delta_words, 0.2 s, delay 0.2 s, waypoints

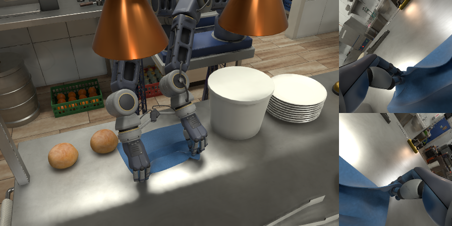R -90 657 555, 0 100 0, 37 0 -93, 0, tips 11 40 104, 19 42 106, 3 41 106, -11 38 102. L 58 657 650, 3 100 -6, -57 7 82, 0, tips 13 -33 105, 19 -44 106, 4 -41 105, -11 -38 102. Camera 677, -2 61 79, 100 3 0

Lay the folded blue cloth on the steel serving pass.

R right 4 down 1 near 10 tipaway 0t508537473i495473484m502485491r500500500 L right 31 down 1 near 31 tipnear 1 tipright 1t507460473i496527485m500511493r500500501
